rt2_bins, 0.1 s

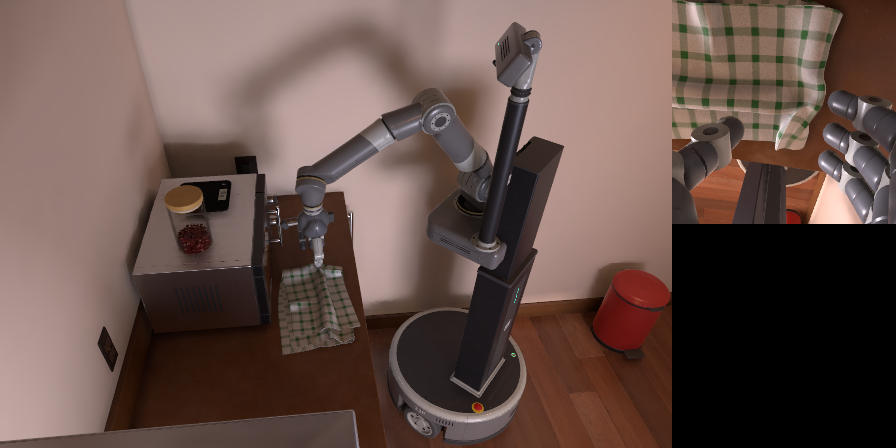R 361 501 1047, 0 0 -100, 80 -61 0, 69, tips 0 -47 176, 30 45 178, 0 45 178, -30 45 178. Camera -479 1373 2166, 50 -58 -64, -77 -64 -1

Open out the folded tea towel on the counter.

0 121 135 132 128 128 137 139 128 128 128 128 128 128 128 128 128 128 128 128
